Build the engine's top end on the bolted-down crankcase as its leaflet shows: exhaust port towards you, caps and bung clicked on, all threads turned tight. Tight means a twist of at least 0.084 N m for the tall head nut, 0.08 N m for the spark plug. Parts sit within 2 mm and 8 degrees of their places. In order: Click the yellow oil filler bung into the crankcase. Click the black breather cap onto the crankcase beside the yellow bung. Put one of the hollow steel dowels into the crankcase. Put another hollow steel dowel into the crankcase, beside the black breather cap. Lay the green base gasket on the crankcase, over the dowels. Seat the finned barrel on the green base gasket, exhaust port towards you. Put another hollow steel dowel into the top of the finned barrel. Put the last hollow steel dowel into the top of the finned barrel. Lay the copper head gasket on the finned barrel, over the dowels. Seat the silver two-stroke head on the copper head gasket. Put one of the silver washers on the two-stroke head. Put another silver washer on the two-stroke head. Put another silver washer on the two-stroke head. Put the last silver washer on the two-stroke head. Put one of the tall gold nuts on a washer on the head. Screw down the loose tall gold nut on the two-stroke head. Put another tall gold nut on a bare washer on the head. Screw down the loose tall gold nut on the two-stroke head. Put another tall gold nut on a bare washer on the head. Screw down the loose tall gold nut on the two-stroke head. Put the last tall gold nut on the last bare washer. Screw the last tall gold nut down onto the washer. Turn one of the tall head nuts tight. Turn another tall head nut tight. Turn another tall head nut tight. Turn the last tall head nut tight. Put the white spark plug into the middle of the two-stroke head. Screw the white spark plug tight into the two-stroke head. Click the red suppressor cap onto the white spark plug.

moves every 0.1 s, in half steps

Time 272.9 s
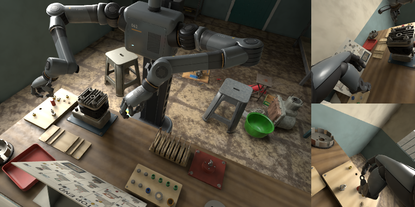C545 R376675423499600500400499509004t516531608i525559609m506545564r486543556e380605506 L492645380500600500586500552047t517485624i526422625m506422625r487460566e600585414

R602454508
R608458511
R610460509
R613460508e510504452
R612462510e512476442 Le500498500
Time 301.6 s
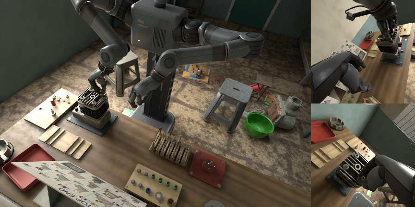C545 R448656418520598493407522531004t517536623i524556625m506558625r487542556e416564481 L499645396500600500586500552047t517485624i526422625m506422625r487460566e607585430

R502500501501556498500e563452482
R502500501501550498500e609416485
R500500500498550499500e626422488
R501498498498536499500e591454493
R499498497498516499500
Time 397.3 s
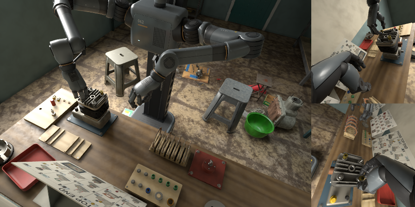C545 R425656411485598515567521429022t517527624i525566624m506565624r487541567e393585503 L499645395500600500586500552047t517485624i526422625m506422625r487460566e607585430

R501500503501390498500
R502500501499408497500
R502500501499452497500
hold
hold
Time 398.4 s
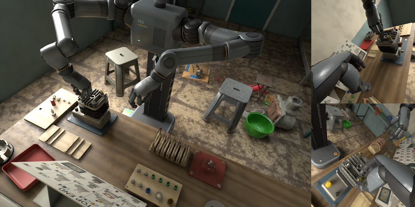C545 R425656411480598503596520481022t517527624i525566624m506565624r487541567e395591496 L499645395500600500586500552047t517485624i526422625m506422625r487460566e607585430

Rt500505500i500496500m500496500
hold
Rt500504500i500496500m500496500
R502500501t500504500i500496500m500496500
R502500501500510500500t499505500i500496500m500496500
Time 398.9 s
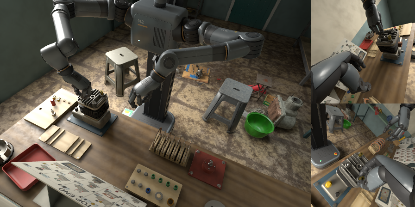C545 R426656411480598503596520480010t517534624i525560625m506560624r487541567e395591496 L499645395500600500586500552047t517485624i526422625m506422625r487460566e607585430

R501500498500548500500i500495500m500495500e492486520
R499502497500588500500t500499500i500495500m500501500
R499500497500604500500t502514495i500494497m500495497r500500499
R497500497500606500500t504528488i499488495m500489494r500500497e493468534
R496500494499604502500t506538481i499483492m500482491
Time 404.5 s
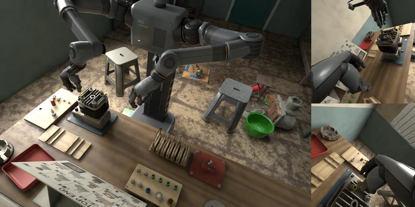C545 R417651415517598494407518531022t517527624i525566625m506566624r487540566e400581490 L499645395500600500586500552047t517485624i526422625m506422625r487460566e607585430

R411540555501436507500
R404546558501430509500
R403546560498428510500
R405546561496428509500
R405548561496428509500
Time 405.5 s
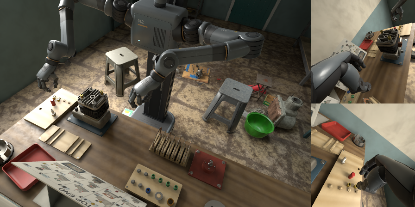C545 R372679444501600501434502425022t517527624i525566625m506566624r487540566e389587541 L499645396500600500586500552047t517485624i526422625m506422625r487460566e607585430

R469566518496478500500
R487550506
R497538503498498499500
R500520500
R500506500
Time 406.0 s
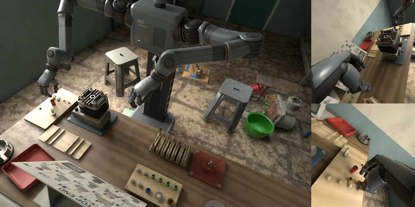C545 R368692447501600500442500418022t517527624i525566625m506566624r487540566e388591539 L499645395500600500586500552047t517485624i526422625m506422625r487460566e607585430

hold
hold
R497512501501500503500
R494522504
R494528504501500503500
R497530503
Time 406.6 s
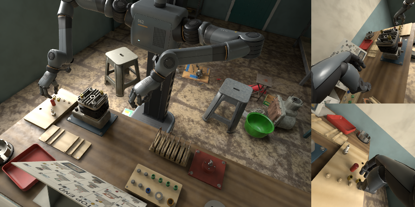C545 R367696447500600501442500418022t517527624i525566625m506566624r487540566e388593538 L499645395500600500586500552047t517485624i526422625m506422625r487460566e607585430

R497526501
R500522500
R500512500
hold
R502500501
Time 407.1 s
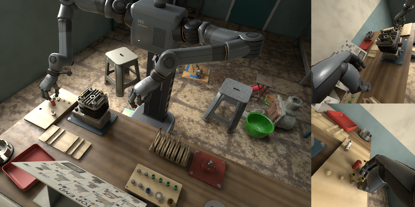C545 R366701448499600501442500419022t517527624i525566625m506566624r487540566e388596536 L499645395500600500586500552047t517485624i526422625m506422625r487460566e607585430

R502500501
Rt500504500i500496500m500497500
Rt500506500i499493500m500495500
Rt500506500
R502500501t500506500i499493500m500495500
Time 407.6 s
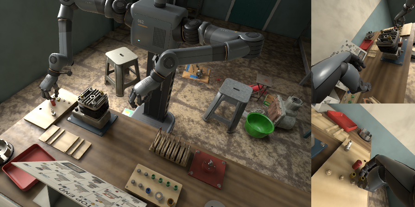C545 R367701448499600501442500419012t517532624i525560625m506562625r487540566e388596536 L499645395500600500586500552047t517485624i526422625m506422625r487460566e607585430

Rt500506499i499493499m500495500
Rt500506499i499493499m500495500
Rt500503499i500497499m500499499
Rt501508497i500496498m500498498r500500499
Rt502514495i500494497m500496497r500500497
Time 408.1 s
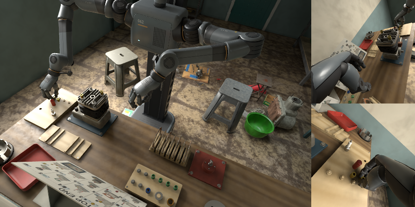C545 R367701448499600501442500419006t516534624i524556625m506559625r487540566e388596536 L499645395500600500586500552047t517485624i526422625m506422625r487460566e607585430

Rt502514495i499493497m500494497
Rr500500497
Rr500500497
hold
R500496500r500500497
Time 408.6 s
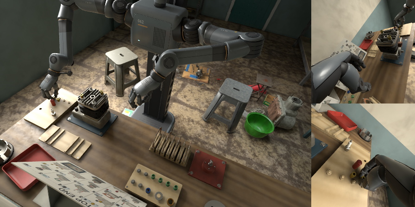C545 R367701448499600501442500419004t517537623i524556625m506558624r487540561e388596536 L499645395500600500586500552047t517485624i526422625m506422625r487460566e607585430

R500486500
R500474500r500501497
R499460502
R502452501500498500500
R507452499500488500500r500501498
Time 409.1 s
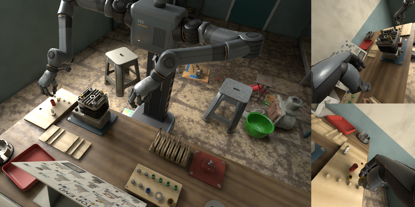C545 R367693448499600500442500418004t517537623i524556625m506558624r487541558e388591540 L499645395500600500586500552047t517485624i526422625m506422625r487460566e607585430

R517456496500476500500
R526462493502456501500
R534468490502442501500
R534476490500446500500e505472493
R529482492500454500500
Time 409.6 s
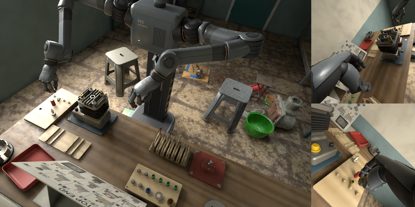C545 R374683445499600500479500402004t517537623i524556625m506558624r487542556e390585542 L499645396500600500586500552047t517485624i526422625m506422625r487460566e607585430

R525486493502458501500
R524486494503458499500e502480484
R526484493503458499500e501490487
R531486493502456501500e497504490
R531484493502454501500e497508492
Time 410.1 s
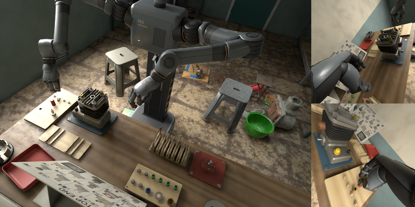C545 R381679443498600500518500402004t517537623i524556625m506558624r487542556e390581538 L499645395500600500586500552047t517485624i526422625m506422625r487460566e607585430

R535480493503446499500e495512485
R543474489501432498500e494512472
R546472486501424498500e494510461
R547470484501424498500e495508453
R546470486503424499500
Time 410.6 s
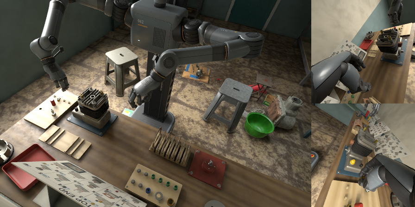C545 R392672440498600499572501430004t517537623i524556625m506558624r487542556e389584531 L499645395500600500586500552047t517485624i526422625m506422625r487460566e607585430

R545472485503424499500
R544474487503426499500
R544472487503426499500t501511497r500501500e506506436
R544472487502424501500e510502431
R545472485502424501500e515502431
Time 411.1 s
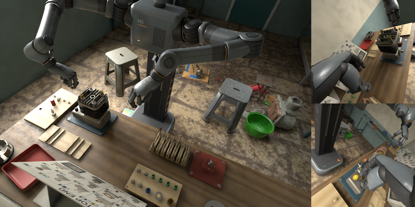C545 R405664435499600499600501495004t516537623i524556625m506558624r486543556e390586514 L498645395500600500586500552047t517485624i526422625m506422625r487460566e607585430

R545472485502426501500e518502434
R546472486502426501500e520504433
R546472486502426501500e524502434
R544472487502426501500e528498436
R545472485502424501500e536484437
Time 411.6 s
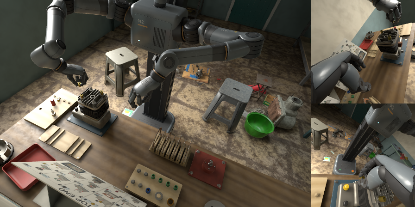C545 R416657432500600499583501555004t516537623i524556625m506558624r486543556e396586497 L499645395500600500586500552047t517485624i526422625m506422625r487460566e607585430

R545472485501426503500e537484439
R546472486501428503500e535488449
R546472488502428501500e534492453
R539478490502436501500e530494462
R530486490502450501500e524496473
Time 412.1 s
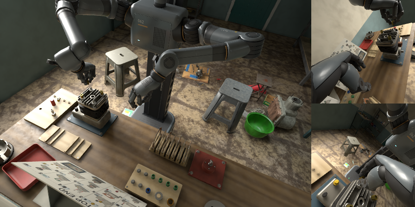C545 R430649428499600500523500597004t516537623i524556625m506558624r486543556e405582484 L499645395500600500586500552047t517485624i526422625m506422625r487460566e607585430

R517500494500470500500e514502482
R507512499500488500500e506504491
R502514501
hold
hold
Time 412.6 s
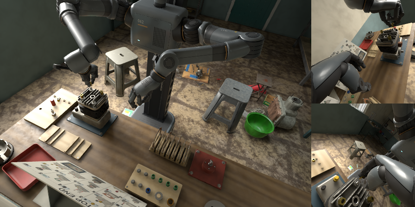C545 R432651427499600500509500600004t516537623i524556625m506558624r486543556e407583481 L499645395500600500586500552047t517485624i526422625m506422625r487460566e607585430

hold
hold
R500504496
R501510492
R502514494
R501514496
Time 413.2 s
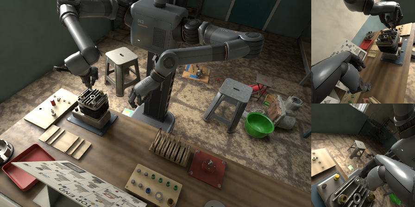C545 R432653426499600500509500600004t516537623i524556625m506558624r486543556e407584480 L499645395500600500586500552047t517485624i526422625m506422625r487460566e607585430

R500514500
R499514502
hold
R500502500
hold
Rt502510497i500494498m500496498
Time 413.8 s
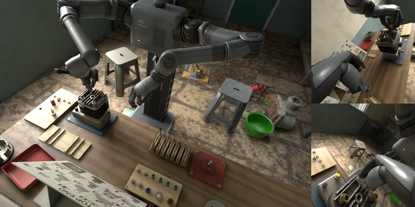C545 R432655425499600500509500600004t517536624i524556625m506558624r486543556e407586479 L499645395500600500586500552047t517485624i526422625m506422625r487460566e607585430

Rt502508498i500495499m500497499
hold
R502498501t501508497
Rt501509497
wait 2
R501498503496546499500t502514496i499492497m500494498
R500498504494592498500t502515495m500493497e470494538
R500498504494608498500t502517494i499490496
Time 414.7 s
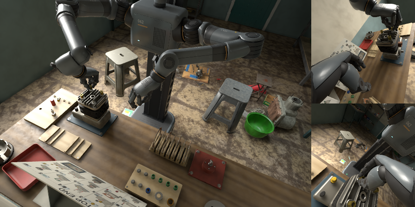C545 R432655426499600498551502586004t517536624i524556625m506557624r486543556e404585483 L498645395500600500586500552047t517485624i526422625m506422625r487460566e607585430

R503498503496610500500t502519493i499490496m500493497e461486560
R503498503497610503500m500493496
R503498503497610503500e463478576
R504498501499610504500
R504498501499608504500e477472579
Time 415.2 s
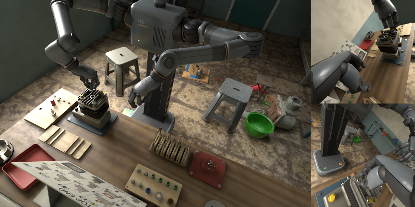C545 R432655426494600500600506499003t516536624i524555625m506558624r486543556e395580502 L498645395500600500586500552047t517485624i526422625m506422625r487460566e607585430

R502498501499608504500
R503498499501604503500e496462565
R503498499501592503500e506456545
R501498498501580503500
R501498498501576503500e512462524
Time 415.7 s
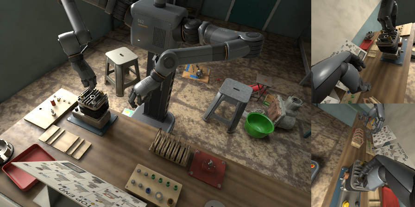C545 R433655426495600506568508427004t516536624i524555625m506558624r486543556e394571518 L499645395500600500586500552047t517485624i526422625m506422625r487460566e607585430

R501498498503572503500
R501498498504570501500e499498513
R501498498502572501500
R501498498502580501500
R501498498504588501500
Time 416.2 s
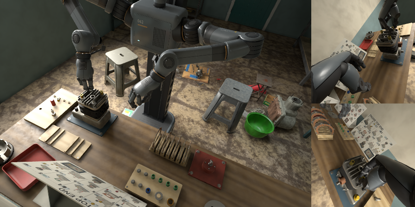C545 R433655426502599511498511401004t516536623i524555625m506558624r486543556e394569520 L498645395500600500586500552047t517485624i526422625m506422625r487460566e607585430

R499498497504598501500
R499498497504606500500t504519492
R496498499504610500500e523484432
R496498499505610498500
R496498499505612498500e535484428
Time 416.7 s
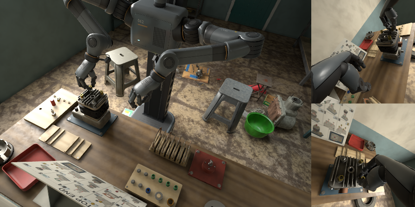C545 R433655425515599507415516449004t516536623i524555625m506558624r486543556e398567506 L499645395500600500586500552047t517485624i526422625m506422625r487460566e607585430

R497498501503612497500
R497496501503610497500e534494442
R497498503501610496500
R499496502501592498500
R501496503501560498500
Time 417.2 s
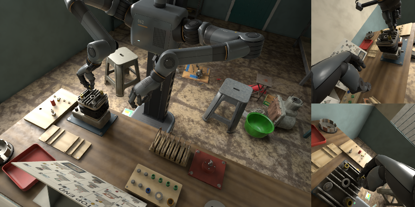C545 R433655425518598491410520538004t516536623i524555625m506558624r486543556e406567491 L499645395500600500586500552047t517485624i526422625m506422625r487460566e607585430

R502496501499538497500
R504498501501532498500e518484488
R506500502501530496500e561430481
R503498503501532498500e587406481
R501496503498532499500e591422482
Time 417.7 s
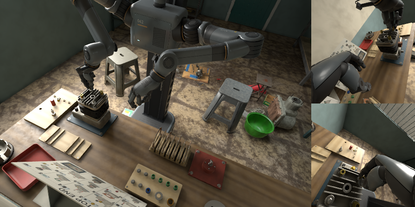C545 R433655425517598487424522562004t517536623i524556625m506558623r486543556e417556487 L498645395500600500586500552047t517485624i526422625m506422625r487460566e607585430

R501496503498524499500e565452489
hold
hold
hold
Rt502518494m500492497
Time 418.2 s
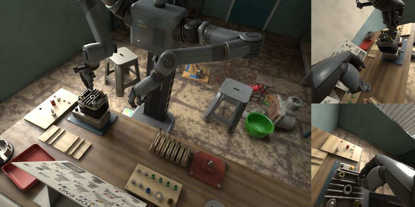C545 R433655425516598484431522569004t517536623i524556625m506558624r486543556e426550485 L498645395500600500586500552047t517485624i526422625m506422625r487460566e607585430

R499498504500500500500t501509497i500495498m500496498
R496500505500492500500t500499500i500501500m500500499
R497500503500452500500m500502500
R497498501500410500500t500499499i500502500m500503500e489484528
R500498500500388500500t500499499i500503500m500503500
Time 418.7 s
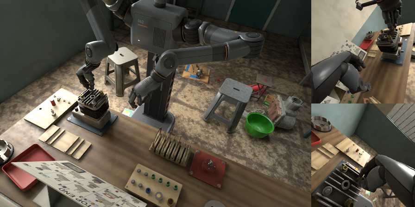C545 R433655425520598493408522532009t517533624i524557625m506560623r486543556e424548488 L499645395500600500586500552047t517485624i526422625m506422625r487460566e607585430

R503500499501382498500t500498499i500504500m500504500e434516551
R504500500501380498500t499495500i501508500m500506501r500498504e399550563
R503500499499380497500i501507500m500504501r500499505e404560569
R503500499498382499500t500497501i501506500r500499505
R504500500498382499500i500502500r500499506e444544566
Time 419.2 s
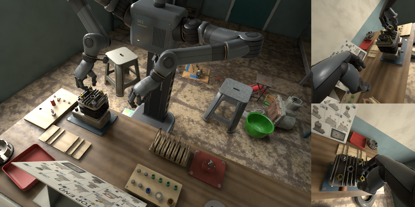C545 R433655426515598515431521431022t516528624i525567625m506565624r487542561e405557504 L498645396500600500586500551047t517485624i526422625m506422625r487460566e607585430

R508500501499382497500
R504500501499384497500i500499500r500499504
R502500501498394499500i500499500
R500500500498404499500
R500500500500410500500
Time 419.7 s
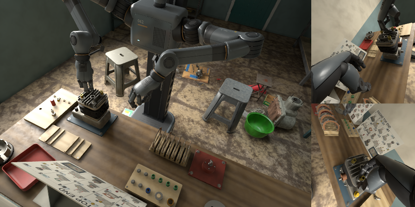C545 R433655426497598520512521403021t517528624i525566625m506565624r487540566e398564514 L498645396500600500586500552047t517485624i526422625m506422625r487460566e607585430

R502498501500412500500e485530500
R503500503501412498500e475554497
R499500504501410498500
R496500505500404500500
R499500504502396501500
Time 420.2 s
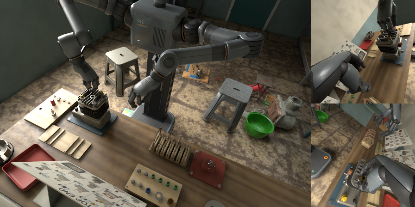C545 R432655426483598510581520445021t517528624i525566625m506565624r487540566e394573511 L498645396500600500586500552047t517485624i526422625m506422625r487460566e607585430

R501500503502388501500e508524447
R501500503503384499500
R499500504502382501500
R497500503502382501500e520516444
R495500502502382501500
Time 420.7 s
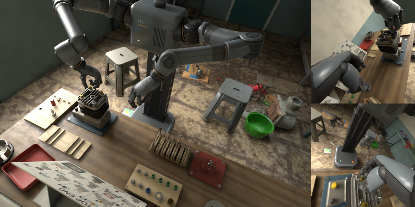C545 R432655426484598487581521555021t517528624i525566625m506565624r487540566e397580497 L498645395500600500586500552047t517485624i526422625m506422625r487460566e607585430

R496500500501382503500e523510453
R496502500501382503500
R494500498501384503500e518500471
R494500498501382503500
R496498499501404503500
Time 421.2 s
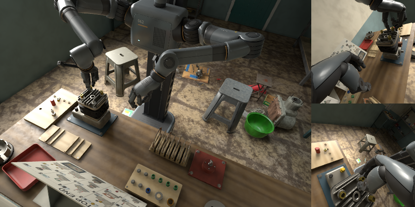C545 R432655426504598479489521597021t517528624i525566625m506565624r487540566e401581489 L499645395500600500586500552047t517485624i526422625m506422625r487460566e607585430

R497498501501452503500
hold
R500500500
hold
R500500500
hold
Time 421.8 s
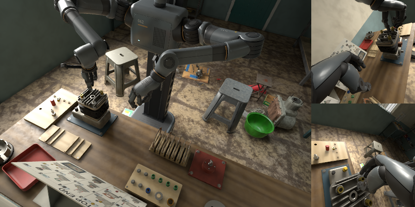C545 R432655426506598480477521595021t517528624i525566625m506565624r487540566e402582488 L499645395500600500586500552047t517485624i526422625m506422625r487460566e607585430

R498502499
hold
hold
hold
R503498499498500499500t500506500i500495500m500496501
hold
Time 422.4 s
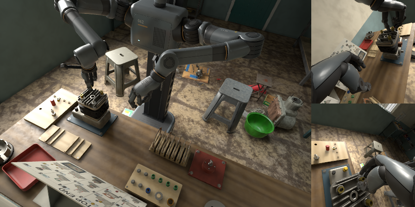C545 R432656426506598480477521595021t517528624i525566625m506565624r487540566e402582488 L499645395500600500586500552047t517485624i526422625m506422625r487460566e607585430

R503498499t500506500i499494500m500495500
R502498501499508502500t500506500i499494500m500494500
R502500501499548502500t500504500i499494500m500494500e501492503
R502500501498592499500t500500499i499494500m500494500
R504500501499610497500t501506498i500497499m500497498
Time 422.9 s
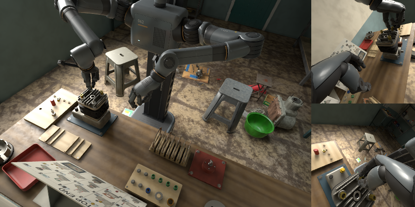C545 R432655426500598478501522598007t517534625i524558625m506559626r487540566e401581489 L499645395500600500586500552047t517485624i526422625m506422625r487460566e607585430

R502500501499614497500t502514495i500495497m500494496r500500498e486494525
R503500499500616500500t502522493i499493496m500492495r500500497
R503498499500618500500t503522493i499492497m500490495
R503498499499618497500t503520493i499491497r500500497e477488551
R503500499499618497500t503519493m500489495r500500497
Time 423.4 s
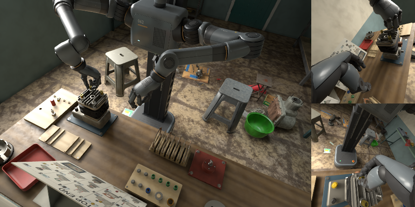C545 R432655426480598492592521534004t517537624i524557625m506559625r487540563e396579498 L498645395500600500586500552047t517485624i526422625m506422625r487460566e607585430

R503500499498618499500i499490496e484476556
R503500497500616500500r500500497
R503500497500610500500
R501500498498604499500e503464542
R499500497498598499500m500490495r500501498
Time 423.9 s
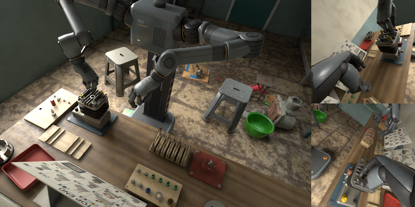C545 R433655426484598512574520436004t517537624i524557624m506558625r487540559e394572512 L498645396500600500586500552047t517485624i526422625m506422625r487460566e607585430

R499500497500592500500
R499500497500592500500e506480513
R499500497500592500500r500501499e499498508
R499500497500594500500e491520501
R499498497500600500500
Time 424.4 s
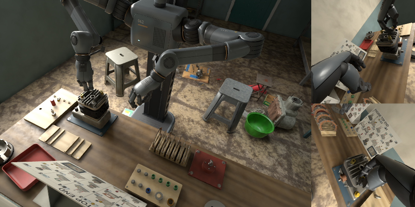C545 R433655426500598520499520402004t517537624i524557624m506558625r487542557e394570515 L499645396500600500586500552047t517485624i526422625m506422625r487460566e607585430

R499500497500610500500
R497500497498616499500
R496498499498618499500e519492447
R496498499500618500500
R496500499502618501500e533486433
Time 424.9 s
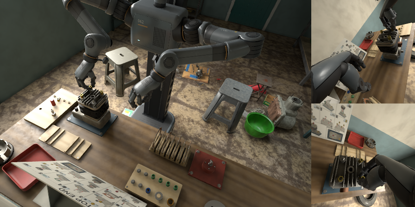C545 R433655425519598508414521454004t517537624i524557624m506558625r487542557e398570504 L499645396500600500586500552047t517485624i526422625m506422625r487460566e607585430

R497498501502618501500
R497498501500616500500
R497498501501592498500e524498460
R500498500501556498500
R500498500500532500500
